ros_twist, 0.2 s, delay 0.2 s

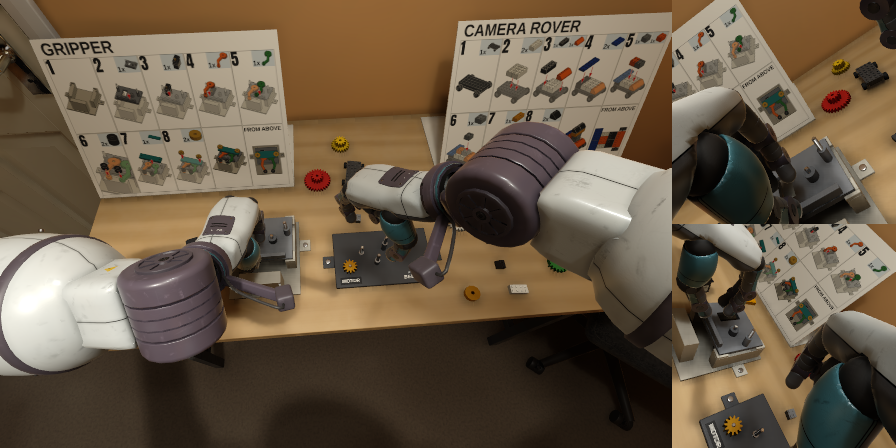R 694 -202 149, -1 0 -100, 71 70 0, 45, tips 20 13 151, 21 103 152, 8 54 93. L 692 -8 93, 17 1 -99, -98 -10 -17, 16, tips 21 -39 153, 29 -75 154, 6 -75 154. Base. Camera 456 -154 601, 49 1 -87, 3 -100 0

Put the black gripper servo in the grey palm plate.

right_twist: {linear: {x: 0.000, y: 0.000, z: 0.000}, angular: {x: 0.00, y: 0.00, z: 0.00}}
right_gripper: {position: 0.044}
right_thumb: {thumb_x: 0.000, thumb_y: 0.000, thumb_z: 0.000}
right_index: {index_x: 0.000, index_y: 0.000, index_z: 0.000}
right_middle: {middle_x: 0.000, middle_y: 0.000, middle_z: 0.000}
left_twist: {linear: {x: -0.001, y: 0.001, z: 0.029}, angular: {x: 0.00, y: 0.00, z: 0.00}}
left_gripper: {position: 0.013}
left_thumb: {thumb_x: 0.000, thumb_y: 0.000, thumb_z: 0.000}
left_index: {index_x: 0.000, index_y: 0.000, index_z: 0.000}
left_middle: {middle_x: 0.000, middle_y: 0.000, middle_z: 0.000}
cmd_vel: {linear: {x: 0.000, y: 0.000}, angular: {z: 0.00}}
